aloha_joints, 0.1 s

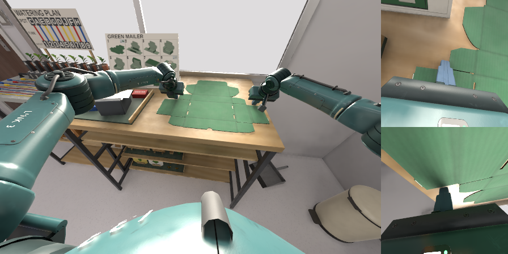R joints 86 31 -87 61 66 -59 38, 715 -235 16, 58 -1 -81, 2 100 0, 0. L joints 93 24 -102 60 -107 54 -136, 718 178 16, 59 0 -81, -1 -100 -1, 0. Torso joints 255. Base. Head 8 43. Camera 111 12 369, 72 10 -68, 14 -99 0
[1.621, 0.411, -1.773, 1.041, -1.866, 0.948, -2.375, 0.00, 1.498, 0.533, -1.521, 1.073, 1.143, -1.034, 0.667, 0.00, 0.255, 0.000, 0.000, 0.000, 0.141, 0.750]

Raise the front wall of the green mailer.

[1.616, 0.408, -1.774, 1.035, -1.865, 0.944, -2.378, 0.00, 1.492, 0.532, -1.522, 1.070, 1.140, -1.029, 0.667, 0.00, 0.255, 0.000, 0.000, 0.000, 0.138, 0.748]
